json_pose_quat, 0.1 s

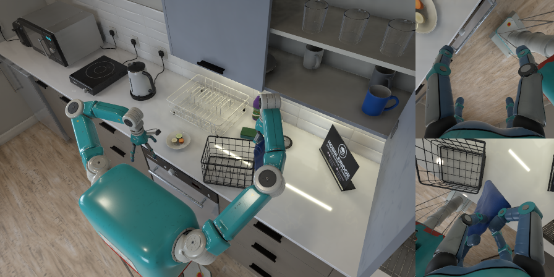R 545 -203 377, 4 6 -100, -14 -99 -6, 5, tips 0 -3 120, 19 0 91, 0 16 122, -19 0 91. L 271 277 244, 0 0 -100, 0 -100 0, 126, tips 0 73 123, 73 0 123, 0 -73 123, -73 0 123. Camera -227 -596 1326, 50 46 -74, 62 -78 -6
{"right": {"position": [0.545, -0.203, 0.377], "rotation": [0.031, -0.997, 0.072, -0.016], "gripper": 0.005, "thumb": [0.000, -0.003, 0.120], "index": [0.019, 0.000, 0.091], "middle": [0.000, 0.016, 0.122], "ring": [-0.019, 0.000, 0.091]}, "left": {"position": [0.271, 0.277, 0.244], "rotation": [0.000, -1.000, 0.000, 0.000], "gripper": 0.126, "thumb": [0.000, 0.073, 0.123], "index": [0.073, 0.000, 0.123], "middle": [0.000, -0.073, 0.123], "ring": [-0.073, 0.000, 0.123]}}

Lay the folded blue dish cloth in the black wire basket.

{"right": {"position": [0.542, -0.150, 0.376], "rotation": [0.048, -0.998, -0.016, -0.024], "gripper": 0.000, "thumb": [0.000, 0.007, 0.113], "middle": [0.000, 0.000, 0.114]}}
